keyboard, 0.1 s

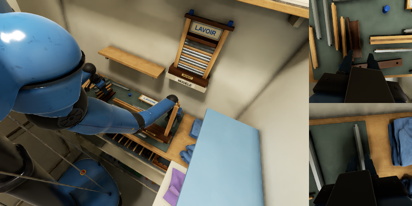R 279 781 662, 37 91 20, 86 -26 -43, 25. L -260 713 784, 21 94 27, 78 0 -62, 42. Base. Camera 1696, 11 70 70, 99 -15 0

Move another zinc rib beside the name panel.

R> d3 f7 w2 e1
